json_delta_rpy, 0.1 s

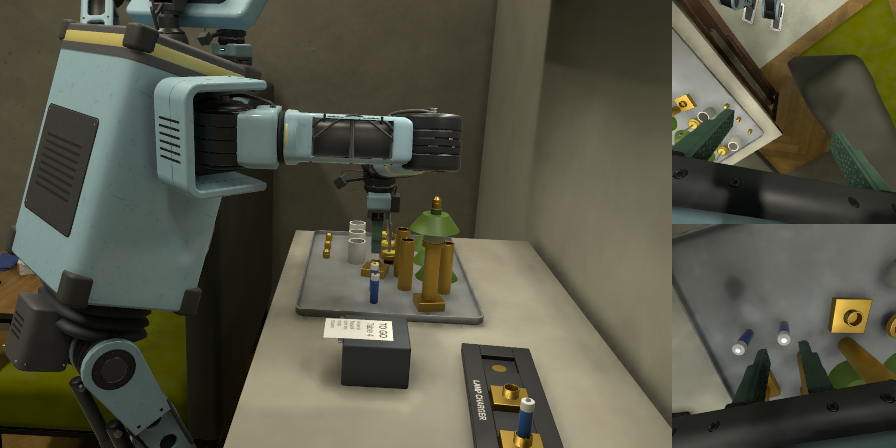R 454 -181 933, 0 0 -100, 67 74 0, 34. L 353 249 1213, 0 0 -100, 0 100 0, 110. Base. Camera -516 -1195 1382, 62 73 -28, 77 -64 4

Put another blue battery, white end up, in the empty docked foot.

{"right": {"position": {"x": 0.0, "y": 0.0, "z": -2.1}, "rotation": {"roll": 0.0, "pitch": 0.0, "yaw": 0.3}, "grip": 0.34}}
